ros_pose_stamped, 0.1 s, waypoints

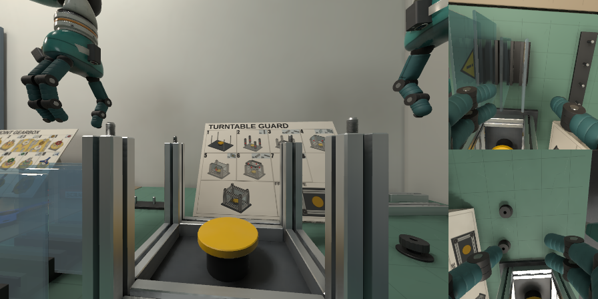R 420 -273 240, 0 -1 -100, -100 0 0, 43, tips 0 -30 145, 12 30 146, -12 30 147. L 448 314 236, 0 0 -100, 100 1 0, 56, tips 0 37 145, 12 -35 146, -12 -36 147. Base. Head 6 0. Camera 191 9 174, 100 10 0, 10 -100 0
right_pose: {position: {x: 0.4201, y: -0.2734, z: 0.2404}, orientation: {x: 0.707, y: -0.707, z: 0.001, w: 0.004}}
right_gripper: {position: 0.0433}
right_thumb: {thumb_x: 0.0000, thumb_y: -0.0304, thumb_z: 0.1450}
right_index: {index_x: 0.0115, index_y: 0.0296, index_z: 0.1462}
right_middle: {middle_x: -0.0115, middle_y: 0.0303, middle_z: 0.1469}
left_pose: {position: {x: 0.4479, y: 0.3144, z: 0.2360}, orientation: {x: 0.705, y: 0.709, z: 0.001, w: 0.002}}
left_gripper: {position: 0.0556}
left_thumb: {thumb_x: 0.0000, thumb_y: 0.0372, thumb_z: 0.1454}
left_index: {index_x: 0.0115, index_y: -0.0354, index_z: 0.1464}
left_middle: {middle_x: -0.0115, middle_y: -0.0356, middle_z: 0.1465}
base: {forward: 0.0000, left: 0.0000, turn_left: 0.000}
head: {pan: 0.097, tilt: 0.002}

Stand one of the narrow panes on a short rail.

right_pose: {position: {x: 0.4203, y: -0.2726, z: 0.2405}, orientation: {x: 0.713, y: -0.702, z: 0.001, w: 0.004}}
right_gripper: {position: 0.0438}
right_thumb: {thumb_x: 0.0000, thumb_y: -0.0305, thumb_z: 0.1450}
right_index: {index_x: 0.0115, index_y: 0.0297, index_z: 0.1461}
right_middle: {middle_x: -0.0115, middle_y: 0.0304, middle_z: 0.1468}
left_pose: {position: {x: 0.4481, y: 0.3133, z: 0.2259}, orientation: {x: 0.704, y: 0.710, z: 0.001, w: 0.002}}
left_gripper: {position: 0.0314}
left_thumb: {thumb_x: 0.0000, thumb_y: 0.0252, thumb_z: 0.1454}
left_index: {index_x: 0.0115, index_y: -0.0234, index_z: 0.1464}
left_middle: {middle_x: -0.0115, middle_y: -0.0236, middle_z: 0.1465}
base: {forward: 0.0000, left: 0.0000, turn_left: -0.001}
head: {pan: 0.085, tilt: 0.005}
